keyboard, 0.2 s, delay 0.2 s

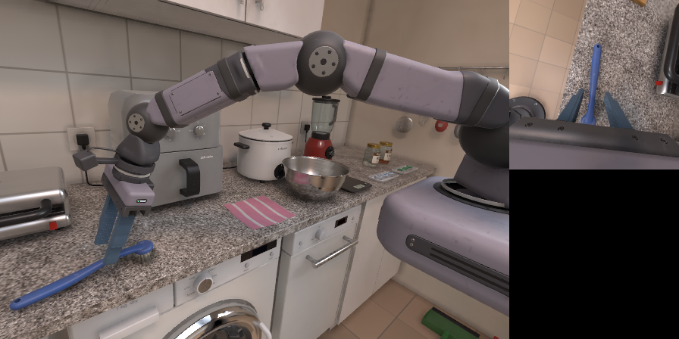R -278 328 431, -34 94 -6, -67 -20 71, 50. Camera 389, 2 31 95, 100 -7 0

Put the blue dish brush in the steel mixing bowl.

> a4 f13 s2 k1 x40
